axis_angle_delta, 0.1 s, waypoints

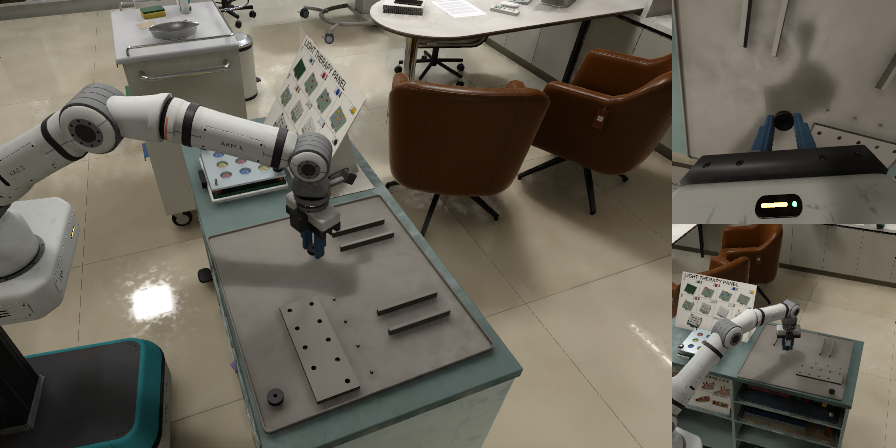R 736 -213 81, 0 1 -100, 50 -87 -1, 27. Base. Camera 613 -918 781, 18 73 -66, 97 -22 1

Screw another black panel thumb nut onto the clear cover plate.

position: -1.3 2.0 2.8; rotation: 0.00 0.00 1.00 10.5; gripper: 0.0
base: 0.0 0.0 0.0
